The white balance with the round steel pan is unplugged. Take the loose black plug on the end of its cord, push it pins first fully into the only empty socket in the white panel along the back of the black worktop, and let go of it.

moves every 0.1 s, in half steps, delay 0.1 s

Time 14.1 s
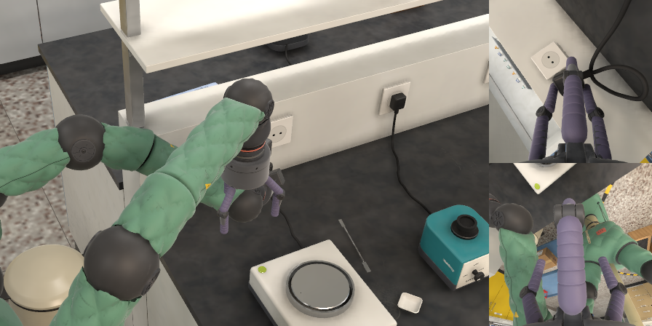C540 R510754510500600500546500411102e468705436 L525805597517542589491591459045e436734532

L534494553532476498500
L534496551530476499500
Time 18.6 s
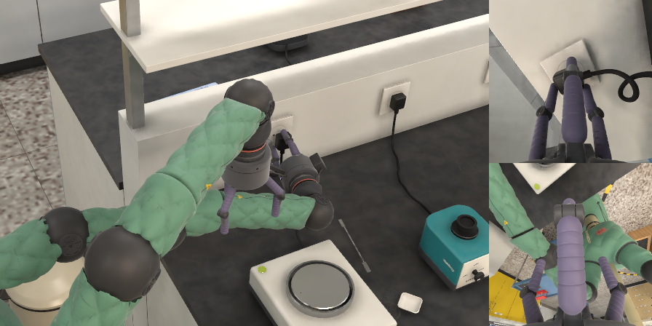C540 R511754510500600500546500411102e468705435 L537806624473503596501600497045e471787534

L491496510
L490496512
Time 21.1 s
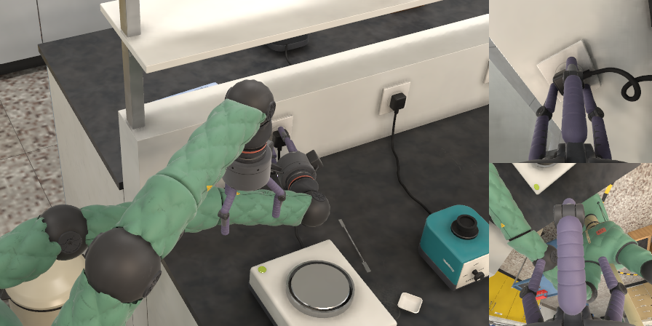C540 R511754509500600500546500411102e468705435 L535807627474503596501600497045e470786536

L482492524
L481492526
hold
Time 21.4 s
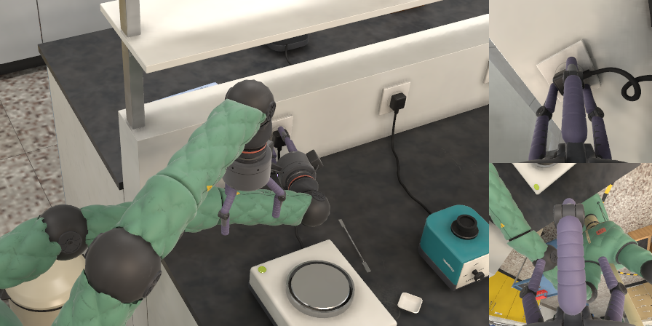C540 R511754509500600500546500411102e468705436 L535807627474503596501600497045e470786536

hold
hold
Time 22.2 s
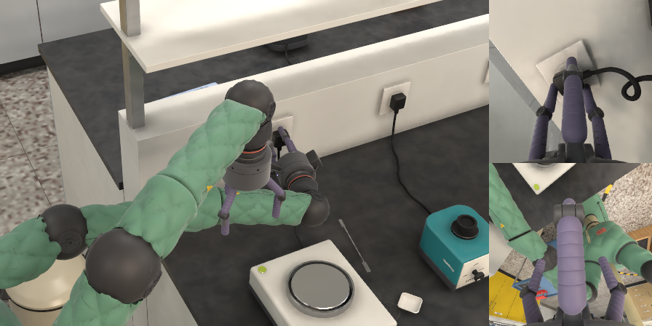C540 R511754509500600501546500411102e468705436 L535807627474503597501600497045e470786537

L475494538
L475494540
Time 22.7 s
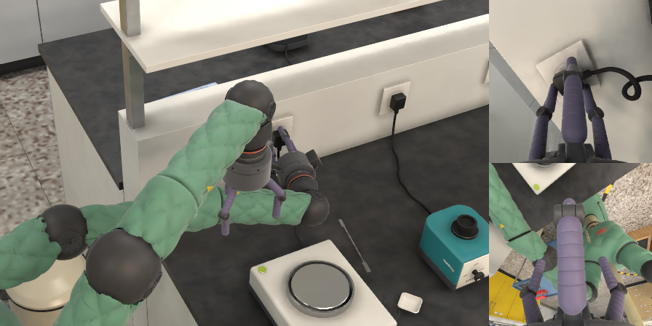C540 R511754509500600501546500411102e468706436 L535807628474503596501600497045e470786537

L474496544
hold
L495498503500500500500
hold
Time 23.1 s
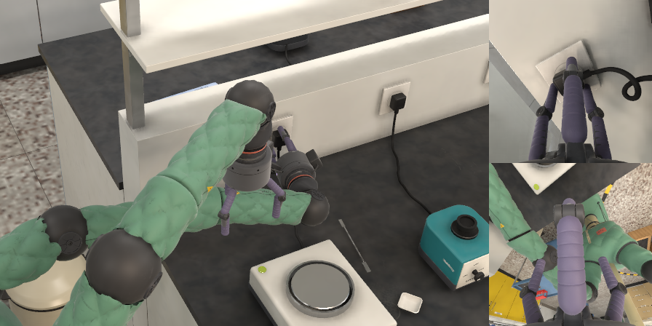C540 R511754509500600501546500411102e468706436 L535807628474503596501600497045e470786537

hold
hold
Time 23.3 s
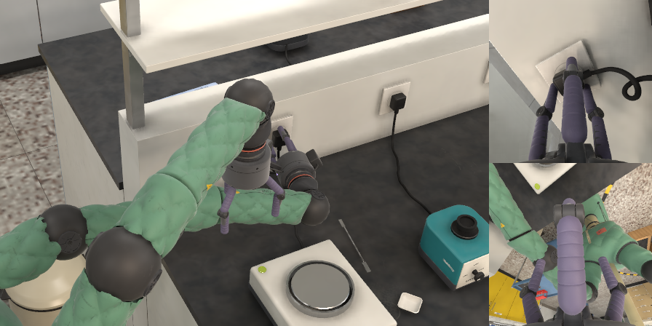C540 R510754511500600500546500411102e468706436 L535807628474504596501600496045e470786537

R499496497 L489498507
R499496497 L492498506
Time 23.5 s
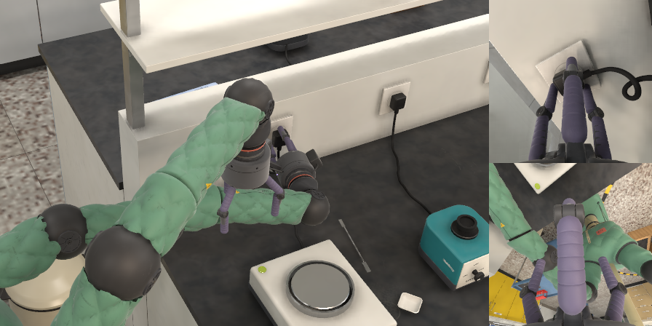C540 R510754510500600500546500411102e468705436 L535807628474504596501600496045e470786537

L492498504
L496498501
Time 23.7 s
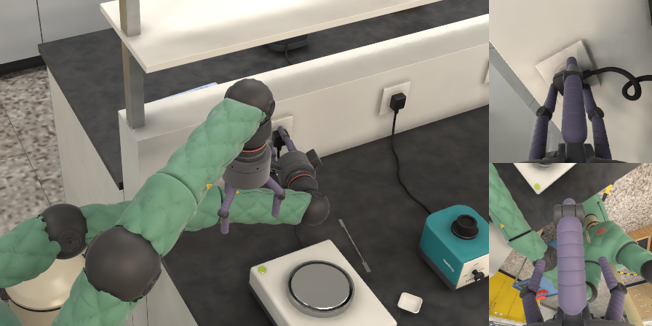C540 R511754510500600500546500411102e468705436 L535807628474504596501600496045e470786537

R496498499 L497498497502500501514
R496498501 L497500497500500500510
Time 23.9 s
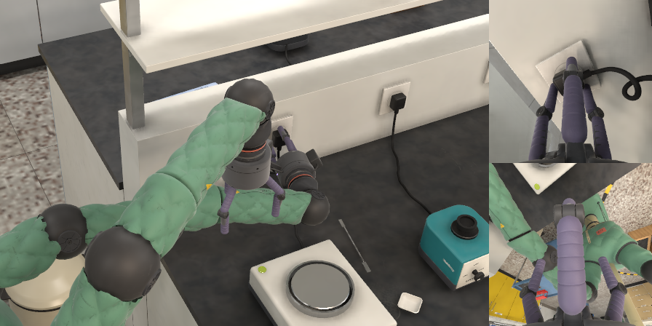C540 R511754510500600500546500411102e468705436 L535807628474504596501600496045e470786536

hold
hold
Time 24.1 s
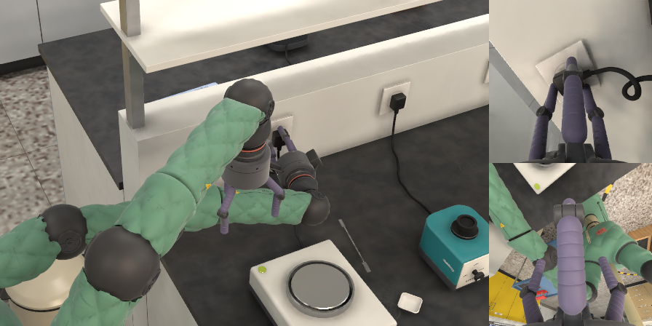C540 R510754510500600500546500411102e468705436 L535807628474504596501600496045e470786536

hold
R499496497
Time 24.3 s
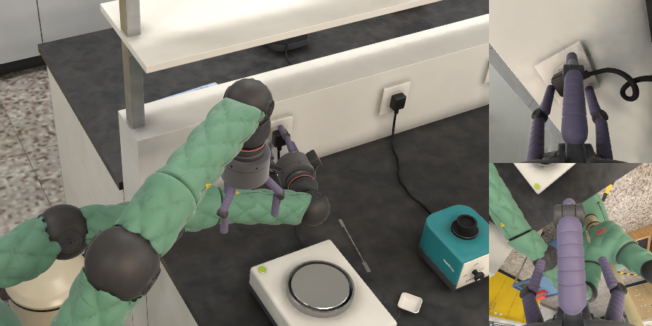C540 R510754510500600500546500411102e468705436 L535807628474504596501600496057e470786536

hold
L497494491
L498496485
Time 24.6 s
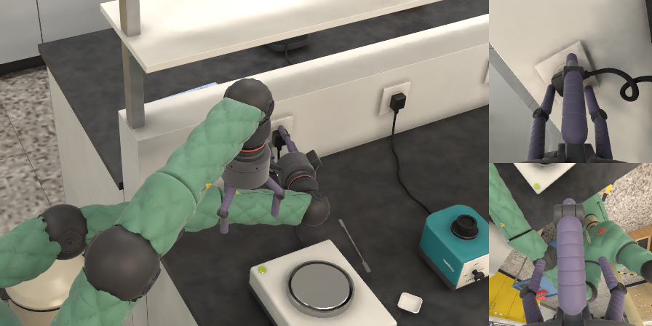C540 R510754510500600500546500411102e468705436 L535807628474504596501600496055e470786536

L501494475
L503494470
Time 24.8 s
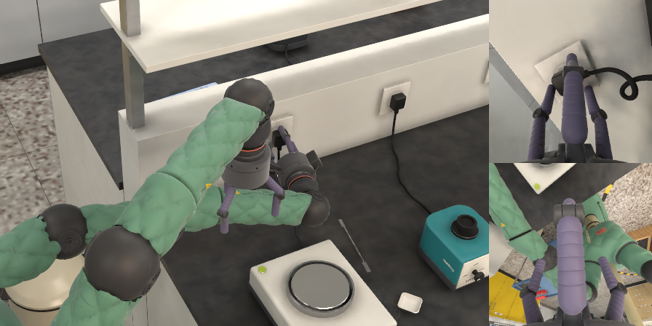C540 R510754510500600500546500411102e468705436 L535807627474504596501600496055e470785536

R499498497 L505494466
L505494466
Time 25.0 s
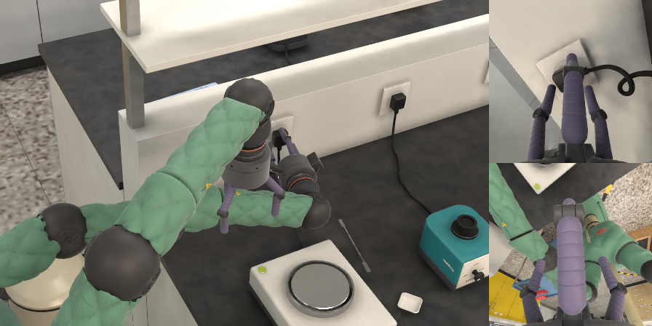C540 R510754510500600500546500411102e468705436 L536807625474504596501600496055e470785535

L508492473500502500500
L513488485500504500500
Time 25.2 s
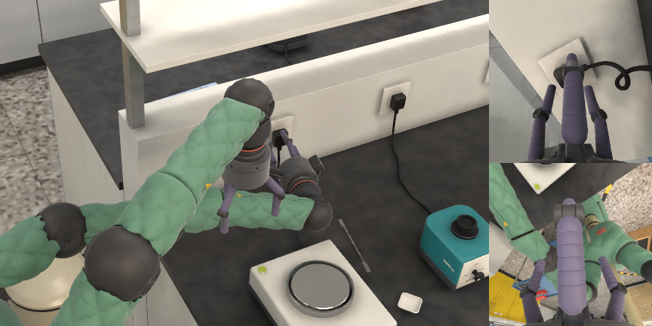C540 R510754510500600500546500411102e468705436 L536807622474504596501600496055e471784534

L515486498500506500500
L516484509500508500500
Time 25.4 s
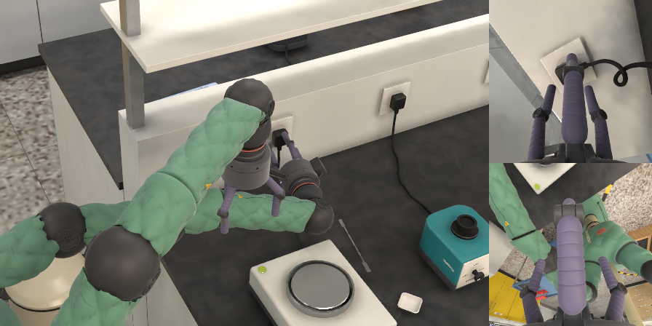C540 R510754510500600500546500411102e468705436 L537806621475504597501600496055e471784533

L512486510
L506488508
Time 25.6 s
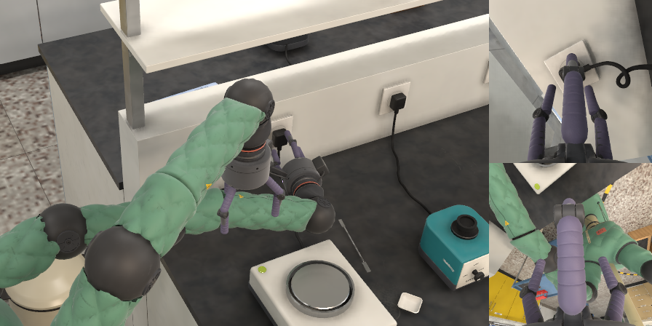C540 R511754510500600500546500411102e468705436 L539806621476504597501600496055e471784533

hold
L498496499500502500460
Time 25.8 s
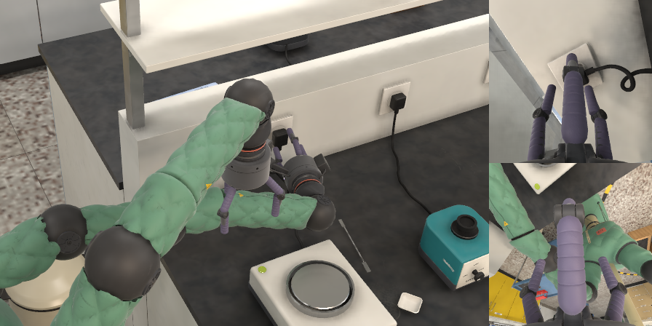C540 R510754510500600500546500411102e468705436 L540805622478504597501600496055e471784534

L497496497500500500460
L497496497500500500460
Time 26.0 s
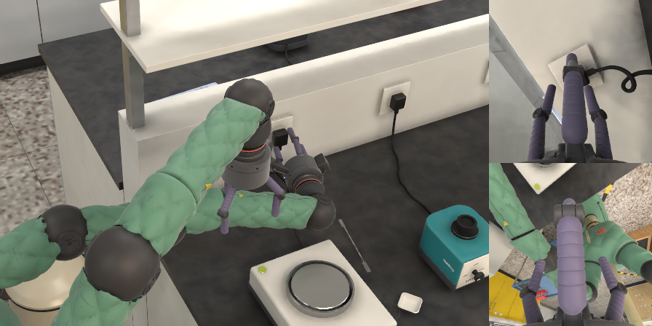C540 R511754510500600500546500411102e468705436 L540805623478504597501600496055e471784534

L497496497
hold
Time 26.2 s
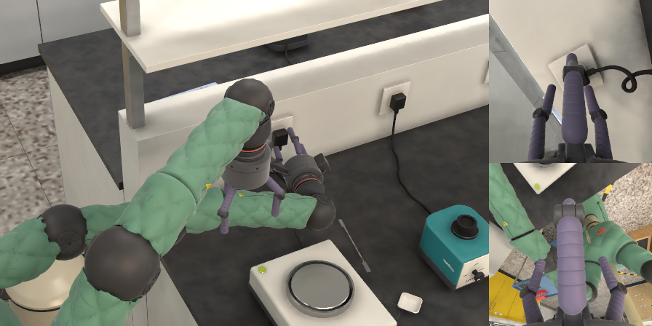C540 R510754510500600500546500411102e468705436 L540805623478504597501600496054e471784534

L496494499501500498460
L496494499501500498474
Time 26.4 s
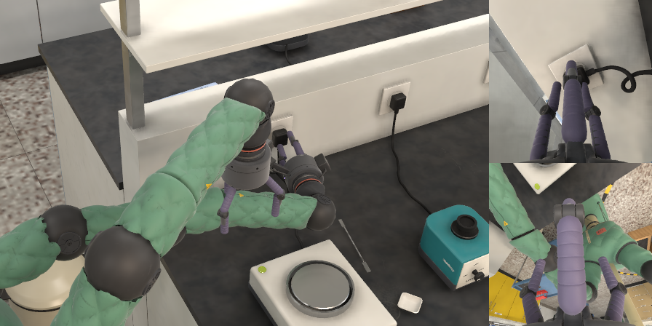C540 R511754510500600500546500411102e468705436 L540805622478504597500600496025e472784533

hold
hold
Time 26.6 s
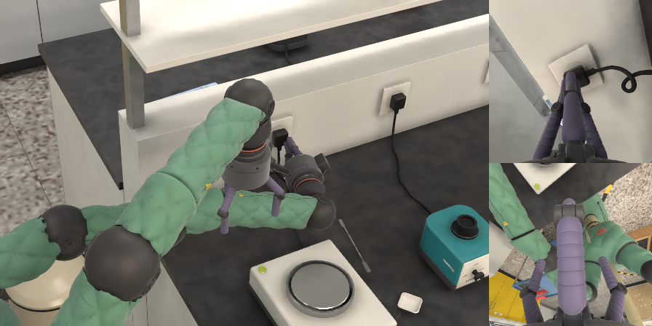C540 R510754510500600500546500411102e468705436 L540805623478504597501600496002e472784534

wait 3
L495496496
hold
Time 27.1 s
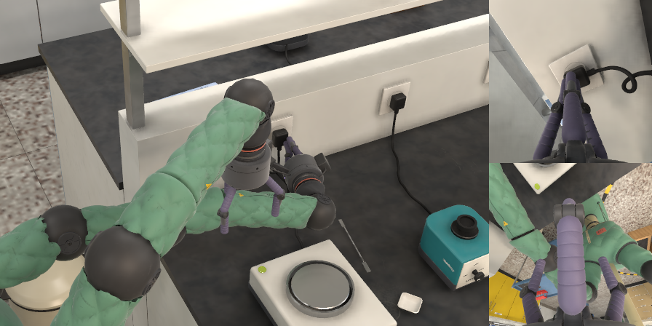C540 R510754510500600500546500411102e468705436 L540805623478504597501600496002e472784534

hold
hold
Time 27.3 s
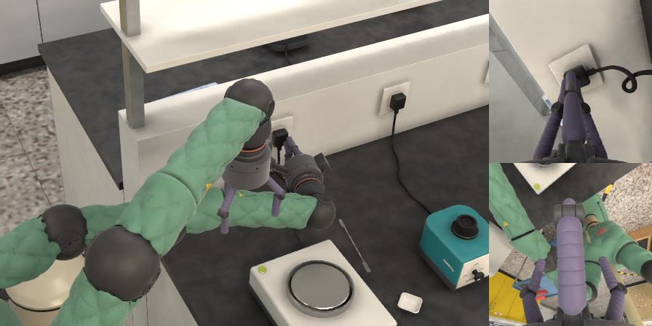C540 R510754510500600500546500411102e468705436 L540804623478504597501600496002e471784534

hold
L494496498
L491496501
L491496503
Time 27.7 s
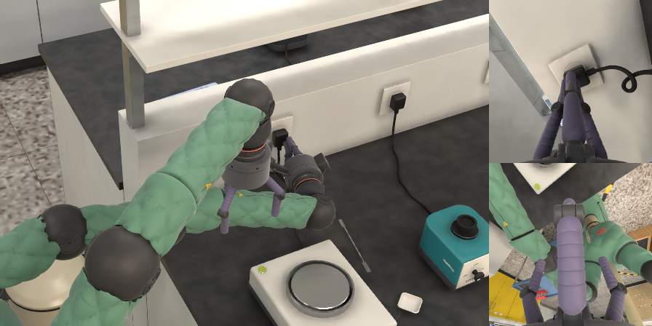C540 R511754510500600500546500411102e468705436 L540805623478504597501600496002e471784534

L489496507
L491496508
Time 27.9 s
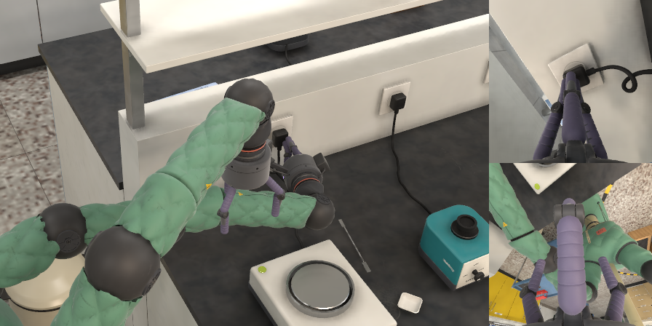C540 R510754510500600500546500411102e468705436 L539805623478504597501600496002e471783534

L491496508
L491496508
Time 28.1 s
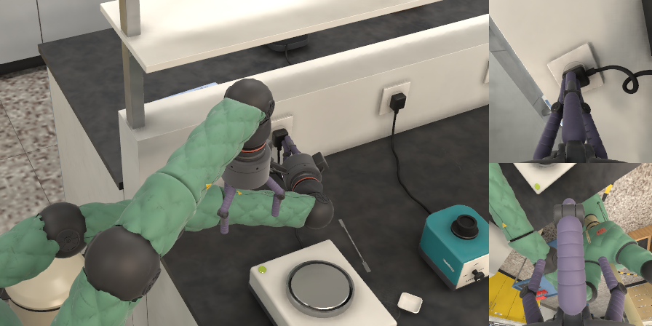C540 R510754510500600500546500411102e468705436 L539805624478504597501600496002e471783534

L491496508
L491496508
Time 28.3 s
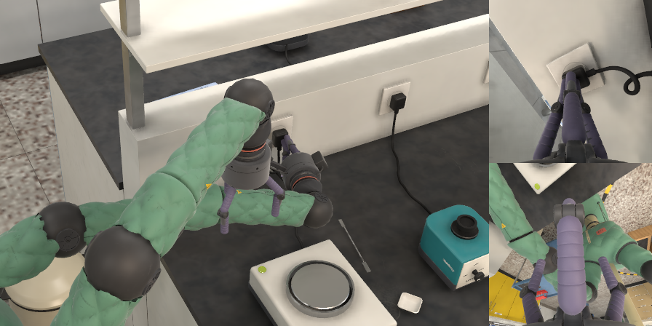C540 R510754510500600500546500411102e468705436 L539805624478504597501600496002e471783535

L491496510
L490496512
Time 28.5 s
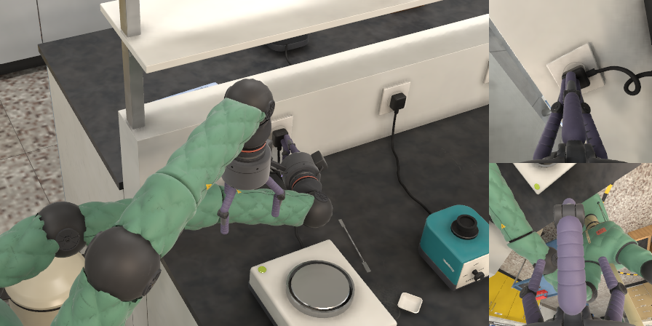C540 R511754510500600500546500411102e468705436 L539805624478504597501600496002e470783535

L489496513
L488496517
L488496519
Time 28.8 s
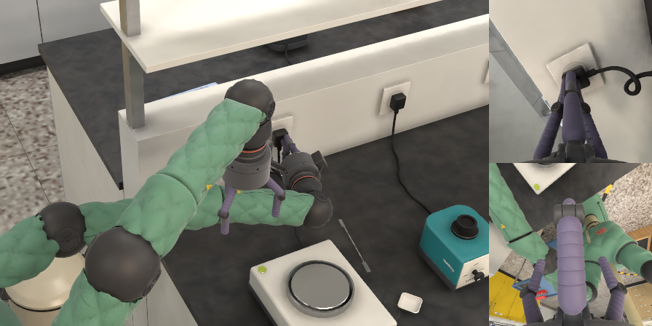C540 R511754510500600500546500411102e468705436 L539805624478504597501600496002e470783535

L485496522
L484496524
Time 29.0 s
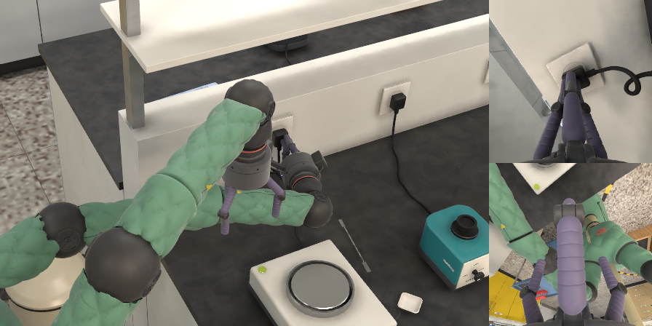C540 R511754510500600500546500411102e468705436 L539805624478504597501600496002e470783535

L483496526
L482496530
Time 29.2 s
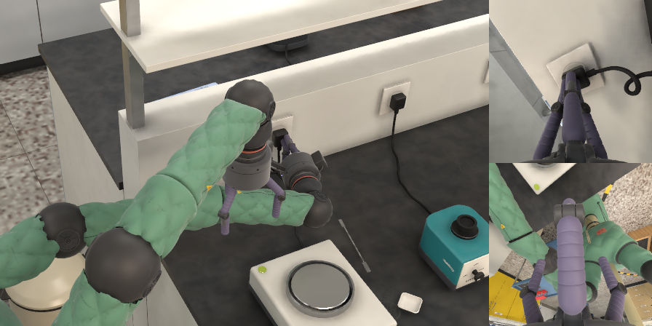C540 R511754509500600500546500411102e468705436 L539805625478504597501600496002e470783535

L482496532
L480496531
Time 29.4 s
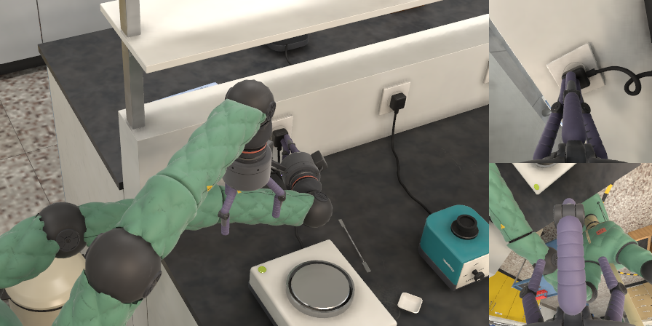C540 R511754510500600500546500411102e468705436 L538804625478504597501600496002e470783536

L480496529
L478496531
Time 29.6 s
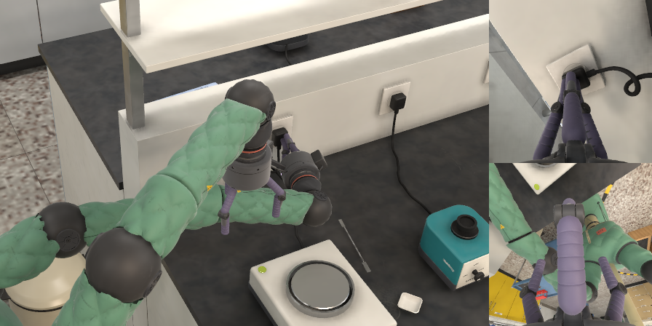C540 R511754510500600500546500411102e468706436 L539805625478504598501600496002e470783536

hold
hold
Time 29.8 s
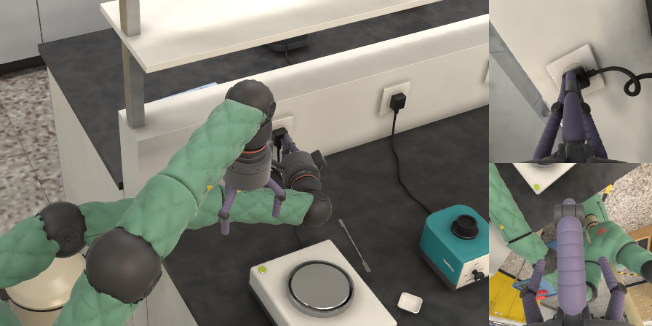C540 R511754510500600500546500411102e468705436 L539805625478504598501600496002e470783536

hold
L481496526
L484494518502500501500
L486494510
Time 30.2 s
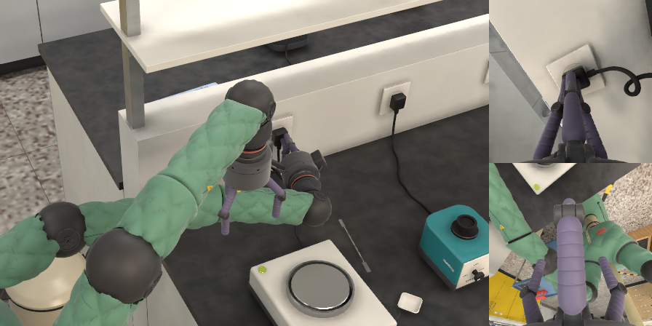C540 R511754510500600500546500411102e468706436 L539805625479504598501600496002e470783536

L489494503500502500500
L491494495500502500500
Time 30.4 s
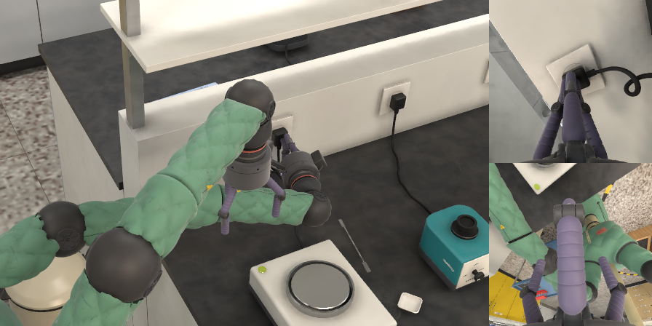C540 R511754510500600500546500411102e468706436 L539805625479504598501600496002e470782536

L494492486500504500500
R496496499 L498490474500506500500
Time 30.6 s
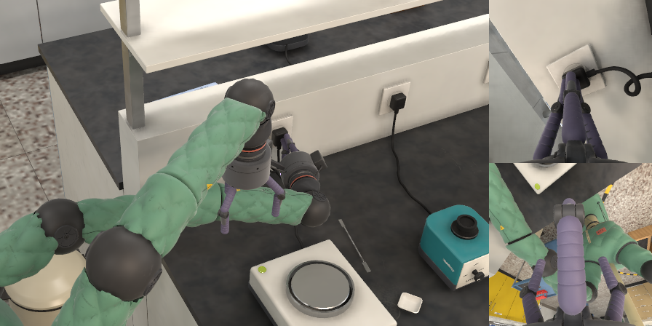C540 R511754510500600500546500411102e468705436 L538805625480504598501600496002e469781536

L505488466500508500540
R499498497 L512488456500512500540
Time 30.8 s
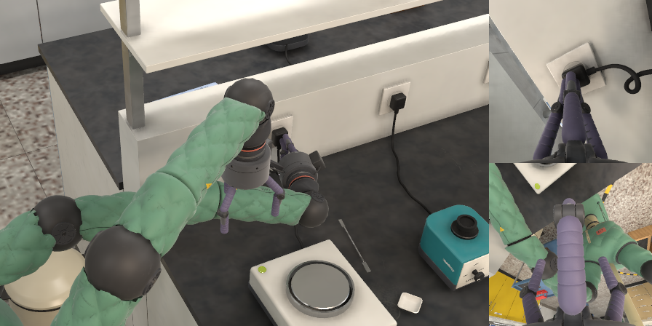C540 R510754510500600500546500411102e468705436 L538804624482504598500600496002e468777536

R499498496 L511488453500514500540
L507486452500516500540
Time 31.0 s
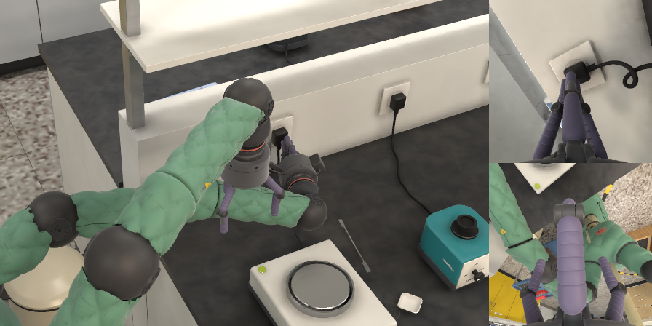C540 R510754510500600500546500411102e468705436 L539803620485504599500600496005e467774535

L502484454500516500540
L497482457500518500540
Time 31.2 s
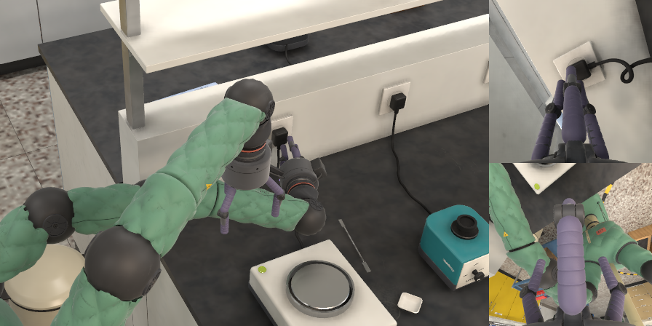C540 R511754510500600500546500411102e468705435 L540803617488504599500600496028e466772534

L495482456500518500540
L492480458500520500533
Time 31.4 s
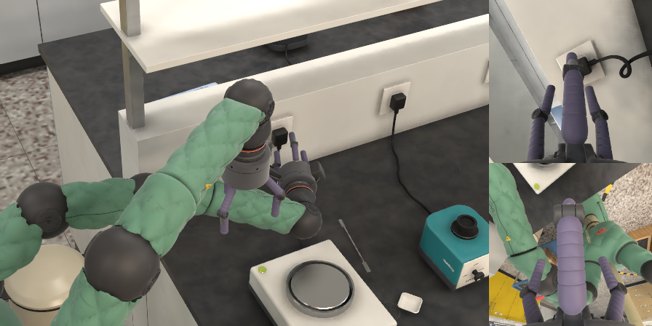C540 R510754510500600500546500411102e468705435 L540802614493503600500600496067e464767533

L493478456500520500500
L492476458500520500500
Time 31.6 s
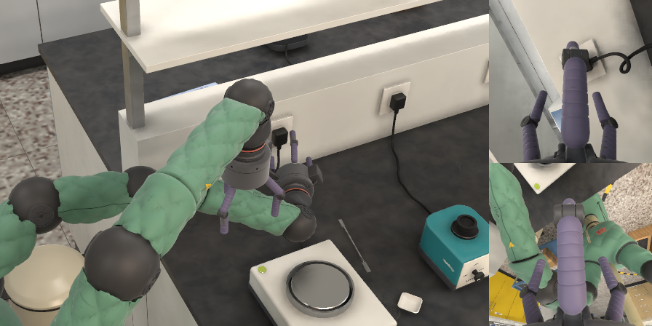C540 R510754510500600500546500411102e468705436 L540801611498503600500600497095e461762533

R499496497 L490476457500520500500
L489478461498522499500
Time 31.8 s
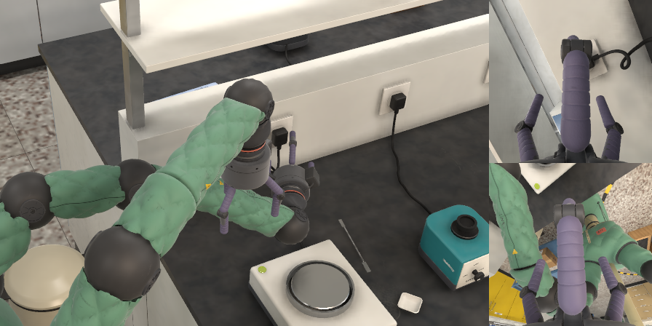C540 R510754510500600500546500411102e468705436 L539799607505503600499600497100e457756532

L487478462500520500500
L486478466500520500500
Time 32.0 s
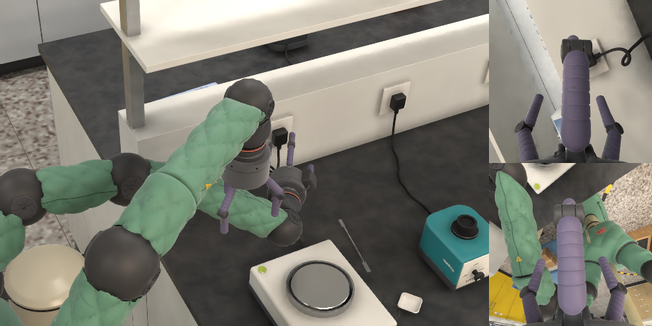C540 R510754510500600500546500411102e468705436 L539798604509503599499600497100e455754532

L487480469500518500500
L488480473500516500500
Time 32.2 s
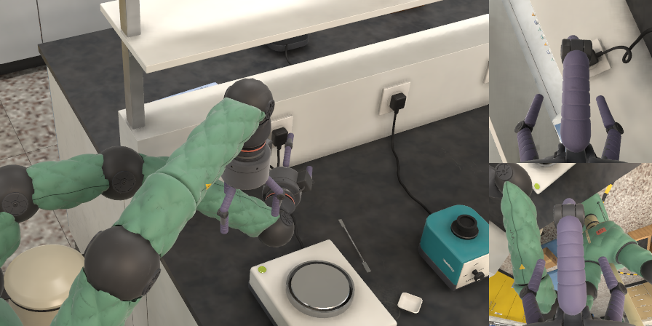C540 R510754510500600500546500411102e468705436 L538796602515504599499600497100e452750532

L488484477500512500500
L490488484
